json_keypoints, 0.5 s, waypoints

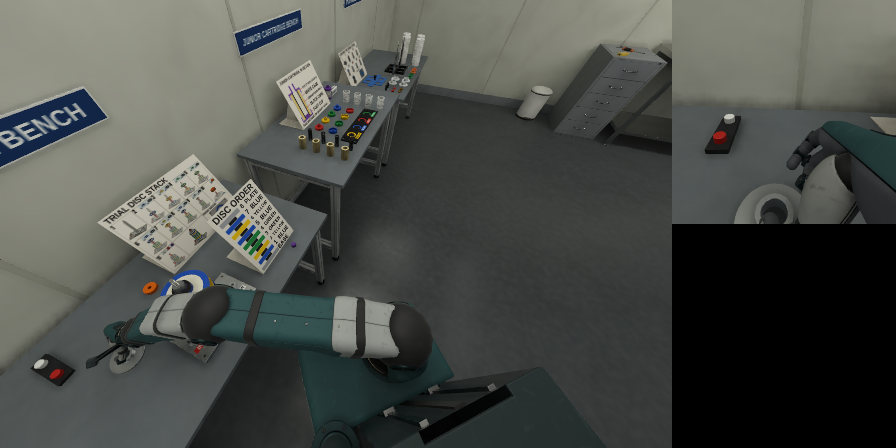R 353 746 70, -28 54 -79, 89 45 -1, 35, tips 15 12 111, 15 81 112, 6 44 74. Base. Camera 11 148 849, 58 -21 -79, -34 -94 0
{"arm": {"points": [386.3, 680.9, 165.1, 328.2, 733.1, 70.0, 377.2, 757.9, 69.6], "thumb": [15.2, 12.4, 111.1], "index": [15.1, 81.0, 112.3], "middle": [6.2, 43.8, 73.8]}, "base": [0.0, 0.0, 0.000]}

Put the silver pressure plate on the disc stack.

{"arm": {"points": [385.9, 686.1, 113.6, 328.0, 739.5, 18.9, 377.6, 764.4, 19.0], "thumb": [15.3, 12.4, 111.1], "index": [15.0, 81.1, 112.3], "middle": [6.2, 43.6, 73.1]}, "base": [-0.2, 0.0, 0.000]}
